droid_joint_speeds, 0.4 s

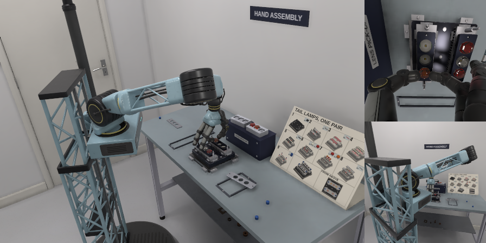R joints 38 70 73 126 -82 66 -126, 547 146 84, -2 -1 -100, -88 -47 2, 18, tips 0 -23 158, 30 111 168, 0 18 160, -30 110 167. Torso joints 604. Base. Camera 405 -1268 936, -1 89 -46, 99 -4 -10

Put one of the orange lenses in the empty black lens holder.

[0.00, 0.00, -0.01, 0.00, -0.01, 0.00, 0.00, 0.86, 0.000, -0.007, 0.002, 0.000, 0.003, -0.002, 0.000, 0.011, 0.002, 0.000, 0.004, -0.003, 0.000, 0.000, 0.000, 0.000]
